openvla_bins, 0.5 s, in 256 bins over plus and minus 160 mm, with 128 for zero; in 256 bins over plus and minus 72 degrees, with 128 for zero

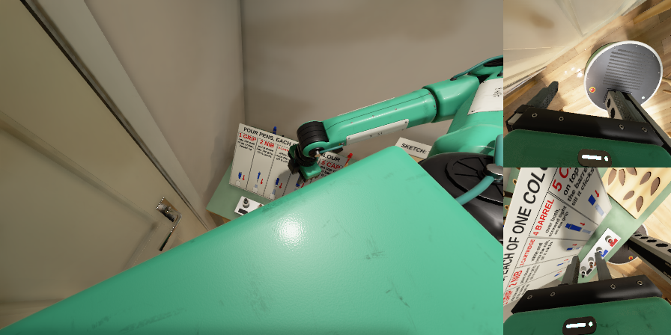R 159 30 706, 2 49 87, 38 80 -46, 30. L -295 589 784, 0 49 87, 90 -38 22, 110. Base. Head -26 60. Camera 1679, 0 -50 -87

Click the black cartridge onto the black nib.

104 40 129 128 115 105 60 128 128 128 128 128 128 255 128 128 128 128 128
